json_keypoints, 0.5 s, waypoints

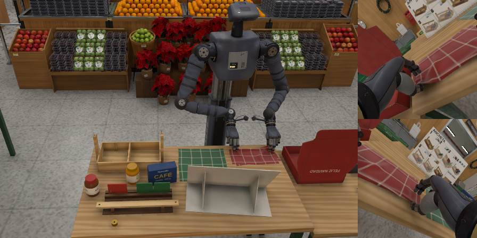R 447 -86 23, 34 -5 -94, 93 -14 34, 30, tips 15 25 124, 24 70 125, 6 69 126, -10 40 65, -22 39 59. L 485 130 24, 34 -6 -94, -93 15 -34, 30, tips 15 -24 124, 24 -69 126, 7 -70 126, -10 -40 66, -21 -39 60. Base. Camera 1831 -747 1231, -81 18 -56, 20 98 2
{"right": {"points": [407.0, -79.6, 135.5, 424.0, -82.5, 14.2, 470.5, -89.6, 31.2], "thumb": [15.2, 24.6, 124.1], "index": [23.6, 69.8, 125.4], "middle": [6.4, 69.3, 125.6], "ring": [-10.3, 40.4, 65.3], "little": [-21.6, 39.4, 59.3]}, "left": {"points": [445.0, 136.8, 136.6, 461.9, 133.7, 15.2, 508.6, 126.3, 32.4], "thumb": [14.9, -24.3, 124.3], "index": [23.6, -69.5, 125.5], "middle": [6.6, -69.6, 125.6], "ring": [-9.8, -40.2, 66.0], "little": [-21.4, -38.8, 59.7]}, "base": [0.0, 0.0, 0.000]}

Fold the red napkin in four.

{"right": {"points": [406.8, -78.4, 171.3, 413.3, -79.7, 49.0, 460.8, -86.8, 61.6], "thumb": [15.2, 24.3, 124.2], "index": [24.5, 69.5, 125.7], "middle": [6.2, 69.7, 124.9], "ring": [-10.3, 40.5, 65.6], "little": [-21.0, 39.1, 58.4]}, "left": {"points": [443.7, 135.3, 171.9, 450.0, 134.6, 49.4, 498.2, 126.9, 62.4], "thumb": [15.3, -23.7, 124.6], "index": [23.7, -69.4, 125.5], "middle": [6.6, -69.4, 125.6], "ring": [-9.9, -40.2, 65.4], "little": [-21.3, -39.1, 59.2]}}
